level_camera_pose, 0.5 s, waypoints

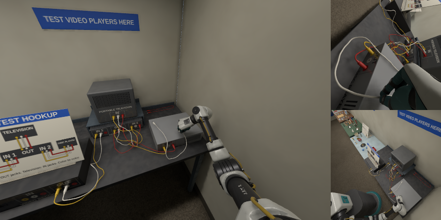R 121 563 563, -6 93 35, -98 1 -19, 0, tips 13 42 124, 17 52 126, 6 45 65, -10 42 58, -22 41 52. Base. Head -21 32. Camera 688, 0 56 83, 100 -1 0
R530641391494593535402501481000t500500500i500500500m500500500r500500500l500500500 B500500500 E500500

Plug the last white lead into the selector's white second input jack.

R529643396494592539402502480000t503508497i501491497r500500501
